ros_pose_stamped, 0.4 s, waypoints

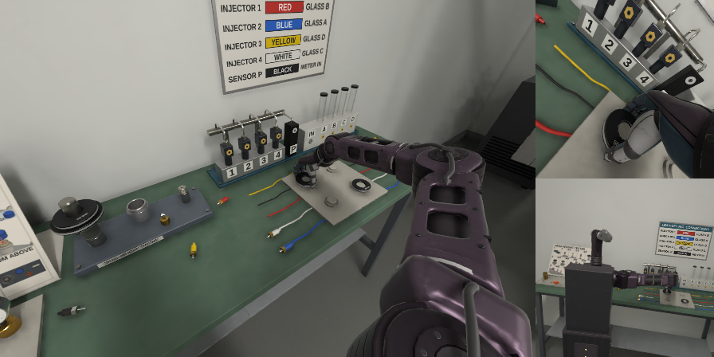R 500 -523 27, 0 0 -100, 100 -8 0, 65, tips 13 1 105, 18 77 106, 3 80 105, -11 77 102, -23 75 92. Base. Head -39 39. Camera 118 -57 507, 61 -49 -63, -62 -78 0
pose: {position: {x: 0.5002, y: -0.5229, z: 0.0269}, orientation: {x: -0.736, y: -0.677, z: -0.001, w: 0.001}}
gripper: {position: 0.0646}
thumb: {thumb_x: 0.0134, thumb_y: 0.0013, thumb_z: 0.1047}
index: {index_x: 0.0182, index_y: 0.0773, index_z: 0.1055}
middle: {middle_x: 0.0028, middle_y: 0.0798, middle_z: 0.1052}
ring: {ring_x: -0.0106, ring_y: 0.0770, ring_z: 0.1017}
little: {little_x: -0.0231, little_y: 0.0746, little_z: 0.0916}
base: {forward: 0.0000, left: 0.0000, turn_left: 0.000}
head: {pan: -0.675, tilt: 0.676}

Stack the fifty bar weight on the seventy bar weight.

pose: {position: {x: 0.5006, y: -0.5228, z: 0.0410}, orientation: {x: -0.736, y: -0.677, z: -0.001, w: 0.001}}
gripper: {position: 0.0499}
thumb: {thumb_x: 0.0136, thumb_y: 0.0277, thumb_z: 0.1025}
index: {index_x: 0.0177, index_y: 0.0628, index_z: 0.1054}
middle: {middle_x: 0.0030, middle_y: 0.0712, middle_z: 0.1050}
ring: {ring_x: -0.0106, ring_y: 0.0730, ring_z: 0.1018}
little: {little_x: -0.0233, little_y: 0.0755, little_z: 0.0917}
